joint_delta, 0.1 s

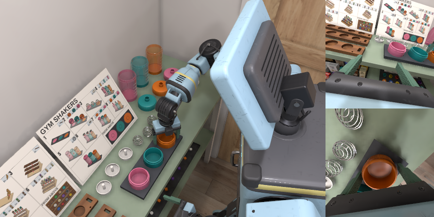R joints 86 54 -104 115 -107 72 -55, 371 -255 34, 0 0 -100, -87 -50 0, 96. L joints 64 36 -123 131 -39 -89 -75, 329 89 60, 90 -29 -31, -31 -95 0, 96. Torso joints 515. Base. Camera 228 531 1106, 13 -66 -74, -98 -20 0

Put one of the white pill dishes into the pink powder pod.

R506503504506506507500500 B500500500
